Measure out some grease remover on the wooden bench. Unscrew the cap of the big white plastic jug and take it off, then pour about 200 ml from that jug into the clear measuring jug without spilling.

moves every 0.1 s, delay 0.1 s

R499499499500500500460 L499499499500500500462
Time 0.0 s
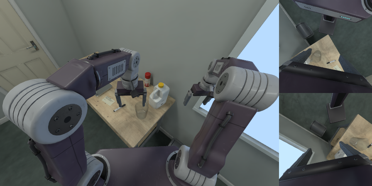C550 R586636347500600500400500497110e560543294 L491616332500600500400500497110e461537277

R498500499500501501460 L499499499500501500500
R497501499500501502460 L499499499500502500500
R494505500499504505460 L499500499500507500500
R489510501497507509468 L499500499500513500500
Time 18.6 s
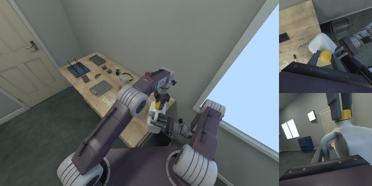C550 R521675340407501536536501593024e588611320 L534653355499600497530498405046e493574308

hold
hold
L498497498
L498494498
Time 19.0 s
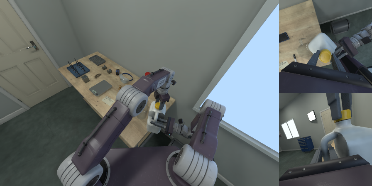C550 R521675340407501536536501593024e588611320 L534653355499600497530498405046e493574309

L499485498
L497478499
L488476499501500500500
L476477499
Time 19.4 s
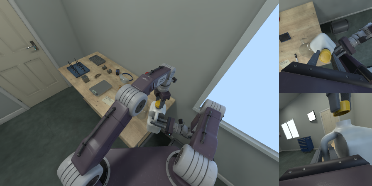C550 R521675340407500536536501593024e588611320 L533647355499600498530498405046e492573308

R498495498 L463480498501500500500
R498490498 L453483498
R497478498501500500500 L449488498501500500500
R496465498 L449494499
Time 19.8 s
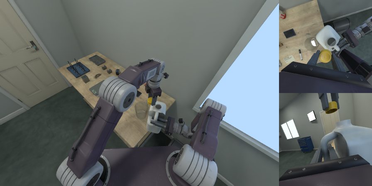C550 R521673340407501536536501593024e588610320 L518640356500600499530499405046e483560305

R496455499502499500500 L452508501500498501500
R495450500501499501500 L455523504500496501500
R494448499499499502500 L457531507500496501500
R491448499498499502500 L457532510501496500500
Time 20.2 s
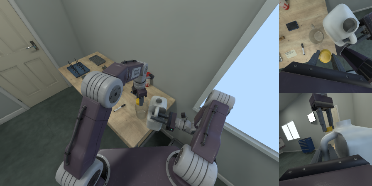C550 R520655341407502536536505593024e587593320 L499645358500600499533499406046e474554304

R483453498494498503500 L457531511501496500500
R475461497490498505500 L456530511501495500500
R471473495487498506500 L456532511501495501500
R471485495486498506500 L457533511501496501500
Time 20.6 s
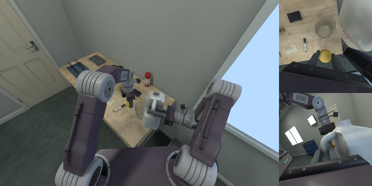C550 R512638340406502533533521592024e578574318 L481659363500600499539499408046e467557310

R471501496485497505500 L458533511501496500500
R471515497485497505500 L460534510501497500500
R472528498484498505500 L471539507
R473535498484498504500 L484544504501502501500
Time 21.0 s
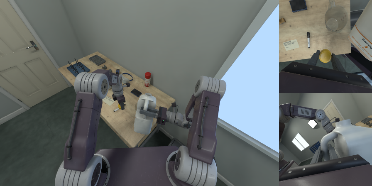C550 R501640339404500528526545586024e569575323 L465674368500600499544499410046e460564317

R474537498483498504500 L495548501501504501500
R476535498483498504500 L500550500501505500500
R481527498483499503500 L502551499501505500500
R488517500484499503500 L501549498501504500500
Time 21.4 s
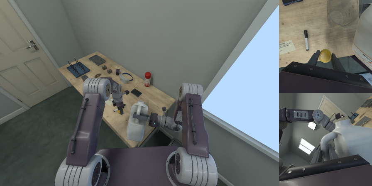C550 R490655339403499525518567572024e559592331 L463694368500600499539499408046e458577325

R495507502485500503500 L501543497501503500500
R500499504485500503500 L501537498
R503495506484501503500 L502534499
R503496507484501504500 L501533500
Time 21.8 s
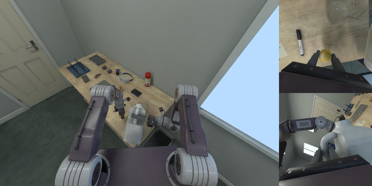C550 R488658341403501524514583555024e556595333 L463712368500600499536499407046e459592329

R503499509484501505500 L500531500
R502502510483500505500 L499527500
R503504511483501505500 L499520500
R504504512483502504500 L499514500
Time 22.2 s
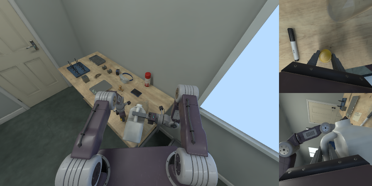C550 R489659345403500524508594533024e556595333 L463725369500600499536499407046e459604331

R505501513483501504500 L500508499
R504498513483500504500 L500504499
R503496512484501504500
R501496510486501504500
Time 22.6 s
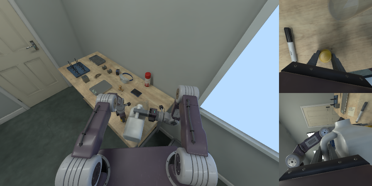C550 R491660351403500524502599510024e557597333 L463729369500600500536500407046e459609331

R501496506490501503500
R500497502493501502500
hold
R500497498497500501500
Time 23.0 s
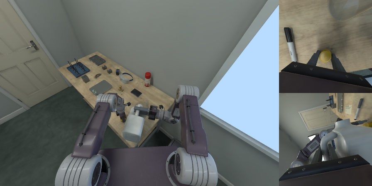C550 R491660354403500525499600498024e557596333 L463729369500600500536500407046e459609331

R500497498497500501500
hold
hold
hold
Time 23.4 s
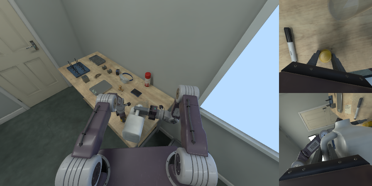C550 R491660354403500525499600497024e557596333 L463729369500600500536500407046e459609331

hold
hold
L501499498
R500497497 L502499499
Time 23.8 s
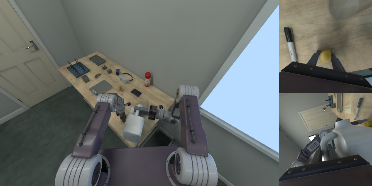C550 R491660354403500525499600497024e557596333 L463729369500600500536500407046e459609331

hold
hold
hold
L499500498
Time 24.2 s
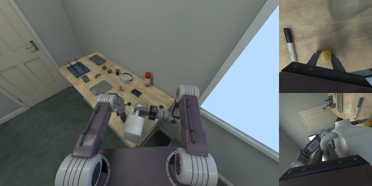C550 R491659353403500525499600497024e557596333 L463729369500600500536500407046e459609331

hold
hold
hold
L500500499
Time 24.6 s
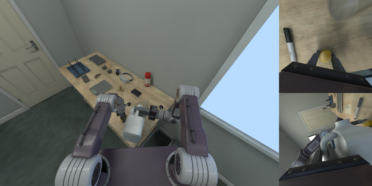C550 R491660353403500525499600497024e557596333 L463729369500600500536500407046e459610331

L500501499
R500498499
hold
hold
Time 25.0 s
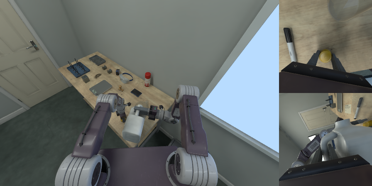C550 R491660354403500525499600497024e557596333 L463729369499600500536500407046e459610331

hold
L500499499500500500500
hold
hold
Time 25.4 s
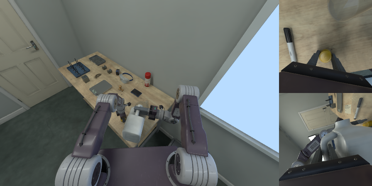C550 R492660354403500525499600497024e557596333 L463729369499600500536500407046e460610331

hold
hold
hold
hold
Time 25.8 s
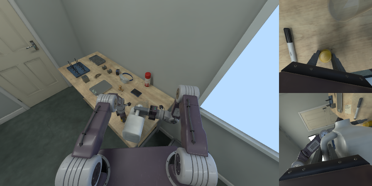C550 R492660354403500525499600497024e557596333 L463729369499600500536500407046e460610331

hold
R500497499496500501500 L500499498500500500524
R500497500495500502500
R500497502494500502500
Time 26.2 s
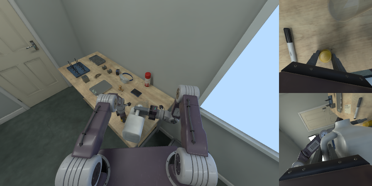C550 R492659354403500525499600495024e557596333 L463729369499600500536500407064e460610331

R500496504493500502500
R501495505491500502500
R501495505491500503500
R501495505491501503500 L499500499
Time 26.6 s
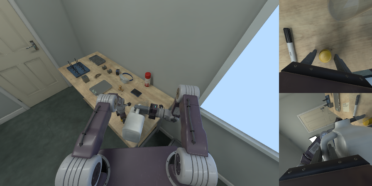C550 R492659356403500525497599486024e557595332 L463729369499600500536500407070e460610331

R501495505491501502500 L498499498
R501494504492500502500 L498491498
R501494503494500502500 L500480498
R501494503495501502500 L500468498
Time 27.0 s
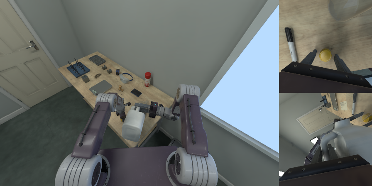C550 R492658359403500525494597477024e557595332 L463727369499600500536500407070e459608331

R502495502495500502500 L500461498
R502496502495500502500 L500459499
R501496502495500501500 L501463499
R501496501495501501500 L500474498
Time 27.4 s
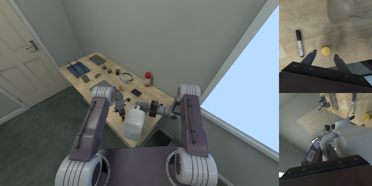C550 R493657360403499525492596472024e557594332 L463712369499600500536501407070e459594330

R501495501495500501500 L500486498
L500494498
R500497500497500501500
hold
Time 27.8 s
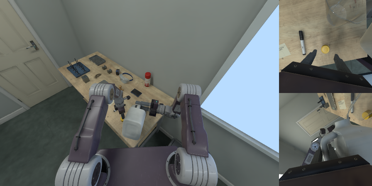C550 R494656361403500525492595469024e558593332 L463707369499600500536500407070e459588329

R500497499
R500497499498500501500
hold
R500498499497500501500
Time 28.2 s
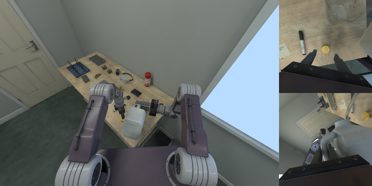C550 R494656362403500525491594468024e558593332 L463707369499600500536500407070e459589328

hold
R499497499
R499497499
R499497499497500501500
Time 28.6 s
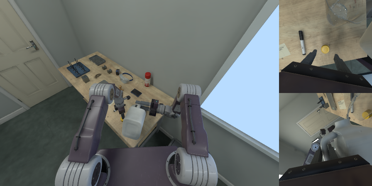C550 R494656362403500525491594467024e558594332 L463707369499600500536500407070e459589329

hold
R500497499
hold
R500497499498500501500
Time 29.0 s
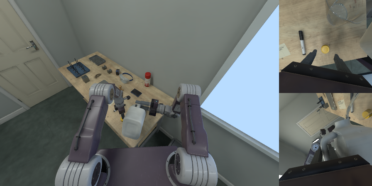C550 R494656362403500525491594466024e558593332 L463707369499600500536500407070e459589329

R500497499
R500497499497500501500
hold
hold
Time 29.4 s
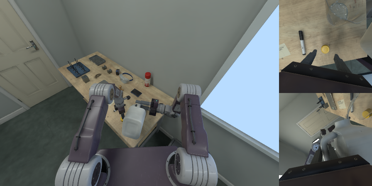C550 R494655363403500525490593465024e558593332 L463707369499600500536500407070e459589329

hold
hold
hold
hold
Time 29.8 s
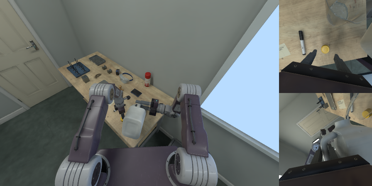C550 R494655363403500525491593465024e558593332 L463707369499600500536500407070e459589329

hold
R499498499
hold
hold
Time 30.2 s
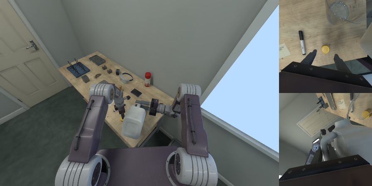C550 R494655363403500525490593465024e558593332 L463707369499600500536500407070e459589329

hold
R500497498
hold
hold
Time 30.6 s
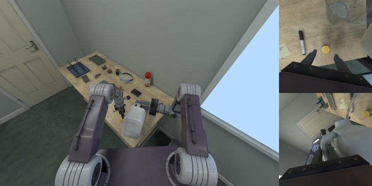C550 R494655363403500525490593465024e557593332 L463707369499600500536500407070e459589329

hold
hold
hold
hold
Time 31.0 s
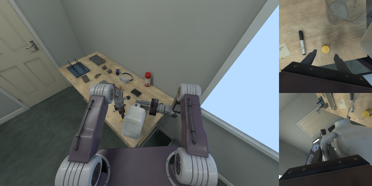C550 R494655363403500525490593465024e558593332 L463707369499600500536500407070e459589329

hold
hold
hold
hold
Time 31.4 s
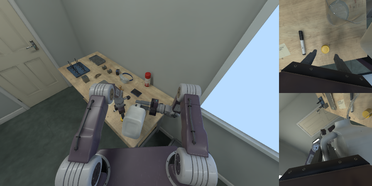C550 R494655363403500525490593465024e558593332 L463707369499600500536500407070e459589329

hold
hold
hold
hold
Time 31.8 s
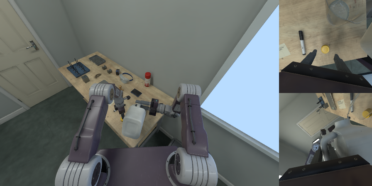C550 R494655363403500525490593465024e558593332 L463707369499600500536500407070e459589329

hold
hold
R500498497499500500500
R500499495501500500500
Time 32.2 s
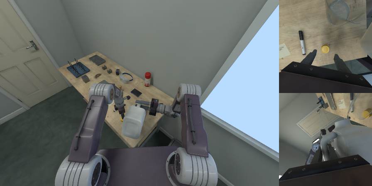C550 R494655363403500525491593465024e558593332 L463707369499600500536500407070e459589329

R498502491506500499500
R497505486511500498500
R496505483514499496500
R496504481514499496500
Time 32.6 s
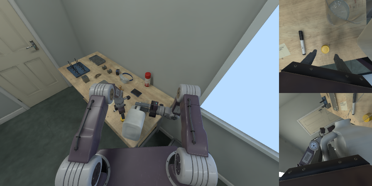C550 R493657359403499526494597478024e557594332 L463707369499600500536500407070e459589329

R496503481515499496500
R496502482516499497500
R496501482516499496500
R495500482516499496500
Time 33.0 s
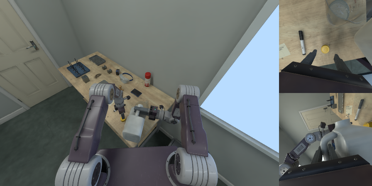C550 R491659352403500525501600504024e557596333 L463707369499600500536500407070e459589329

R495497482516499496500
R495495483515498497500
R496492484515499497500
R496491485516499497500
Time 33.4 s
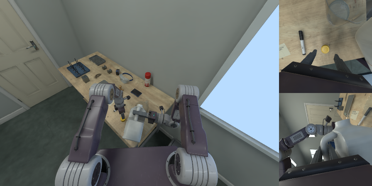C550 R490659346403500525508595530024e557596333 L463707369499600500536500407070e459589329

R498492487516499496500
R500492491515500496500
R504483502513502496500
R508471512510504496500
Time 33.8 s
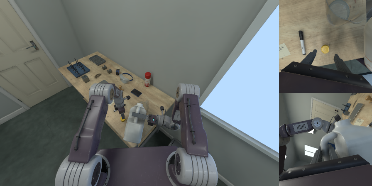C550 R489656342404501526515583553024e556593332 L463707369499600500536500407070e459589329

R512462519509505495500
R514459522509507495500
R515458525509507496500
R516459528509507496500
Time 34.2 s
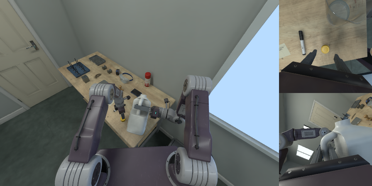C550 R495642351406507534528574562024e558576326 L463707369499600500536500407070e459589329

R518465533511508495500
R520473536513510493500
R521485539513511493500
R523495540513511492500
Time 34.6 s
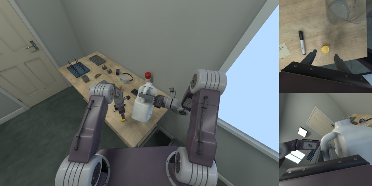C550 R503629365412509546542560568024e559562318 L463707369499600500536500407070e459589329

R524505541513511491500
R525512541513511491500
R526518540513511491500
R526521540512512490500
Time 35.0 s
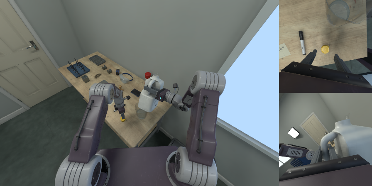C550 R513633383421508560558540571024e561566320 L463707369499600500536500407070e459589329

R526521540512512490500
R524522538512511490500
R521526535512511490500
R518531532510510491500
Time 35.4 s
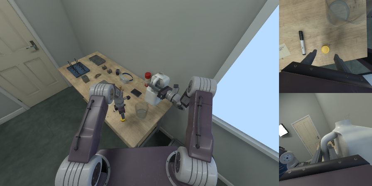C550 R523642399432505573572519566024e563578326 L463707369499600500536500407070e459588328

R513538523507508493500
R509544514505506495500
R506548509503504496500
R504548507502503496500
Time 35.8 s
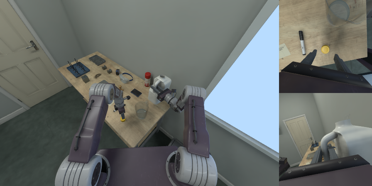C550 R528659409439501579579507561024e564596331 L463707369499600500536500407070e459588328

R503546505502503496500
R502543504
R501534502501502498500
R501525500
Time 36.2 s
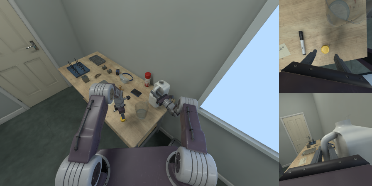C550 R530678412441501581581504559024e563618331 L463707369499600500536500407070e459588328

R500517498
R499513497
R498507497
R498505498500500498500
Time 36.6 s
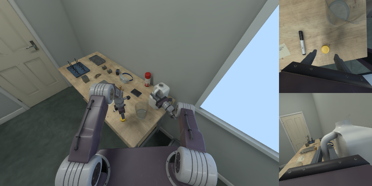C550 R530685412442500581581502558024e563627329 L463707369499600500536500407070e459588328

R499503499
hold
hold
R500498500498500501500
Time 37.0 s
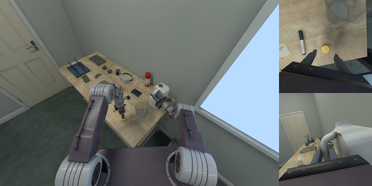C550 R530686413442501581581501558024e563629329 L463707369499600500536500407070e460589329

hold
hold
hold
hold
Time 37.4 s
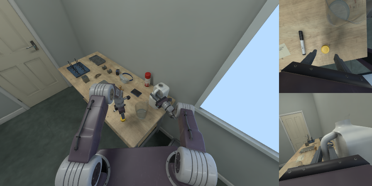C550 R530686413442501581581502558024e562628329 L463707369499600500536500407070e459589329

R499497499498500501500
hold
R499498498
hold
